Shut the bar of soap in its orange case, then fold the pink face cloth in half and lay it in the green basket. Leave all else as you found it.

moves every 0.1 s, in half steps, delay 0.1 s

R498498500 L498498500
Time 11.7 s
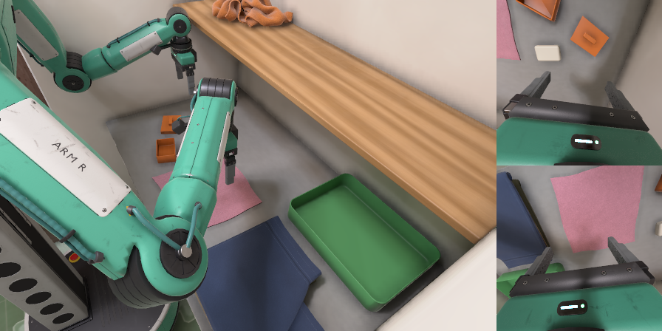C545 R487637386499600500452500588110e475587294 L451634487501600500453500588110e366613463

B496498495
B486494484
B472488470
B460484456
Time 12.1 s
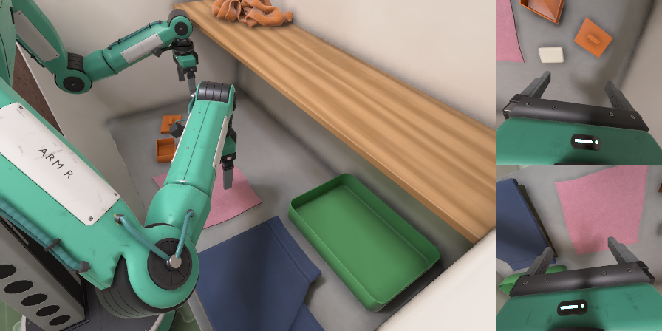C545 R486637383499600500454500589110e471587290 L452635485500600499455501589110e367613461

B452481447
B447479442
B447479442
B451481445
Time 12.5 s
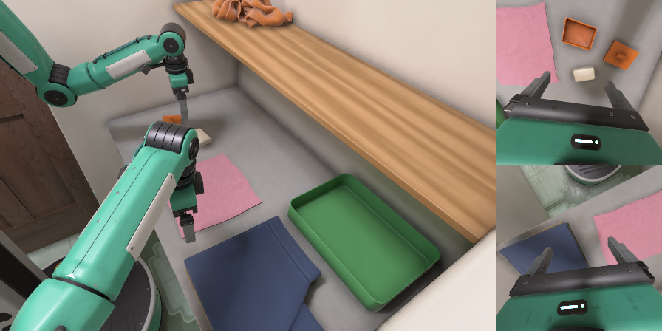C545 R470636346499600500468499595110e443587258 L452634452501600500469500595110e365613443

B460484454
B470488466
B484493481
hold
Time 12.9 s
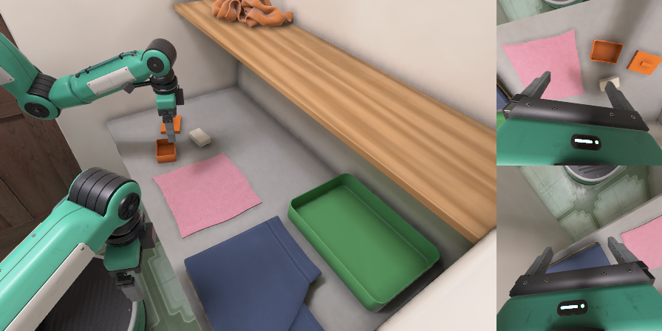C545 R452636315500600501482499598110e413587234 L450634422501600500483500599110e363613427

hold
hold
hold
hold
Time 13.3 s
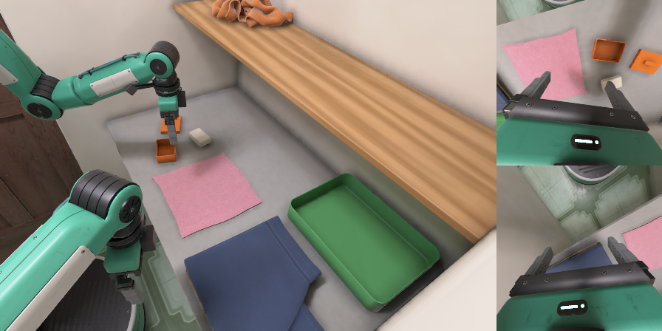C545 R453637315499600500483500599110e411587232 L451635423500600500483500599110e363613426

hold
hold
R500500502
hold
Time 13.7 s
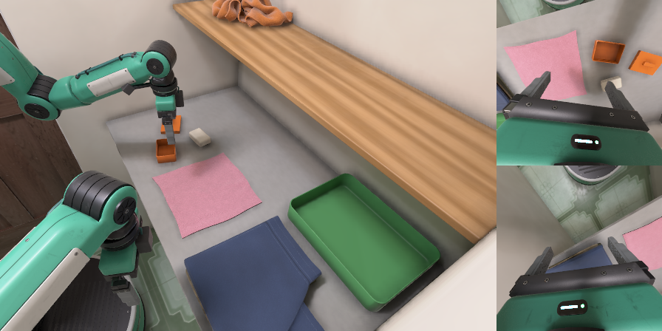C545 R452637315499600500483499599110e411587231 L450634422500600500483500599110e363613426

hold
L500508520500474500466
L508520543500446500500
L509524551500436500500
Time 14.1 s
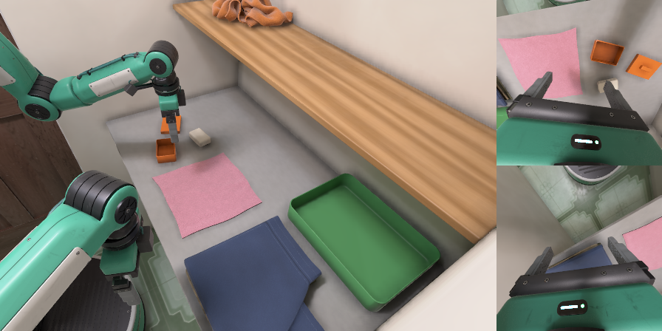C545 R452637315499600500483499599110e411587231 L451636425500600500470500595093e363613425

L512524553502436500500
L511524551502436500500
L509522551502438500500
L507522552500438500500
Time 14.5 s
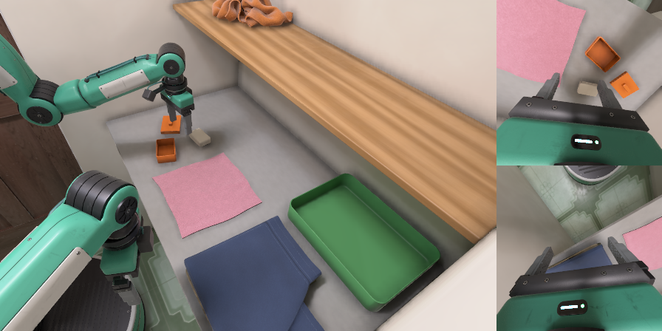C545 R452637315499600500483499599110e411587231 L454641437500600500429500570076e365614420

L509524551502436498500
L511524549502436498500
L510522545502438500500
L509522541502438500500
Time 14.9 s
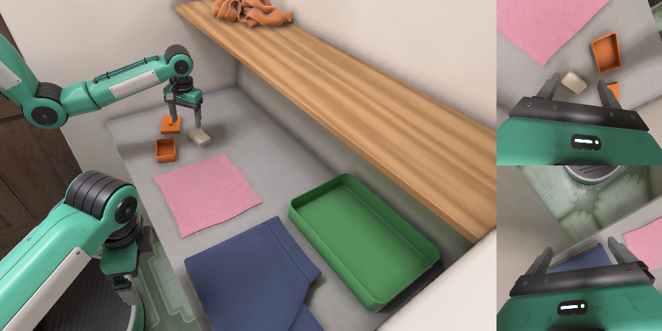C545 R452637315499600500483499599110e411587231 L456647448500600499404500528076e370613416

L511524539502438500500
L511526539502436500500
L512528536500438500500
L514536536500438500500
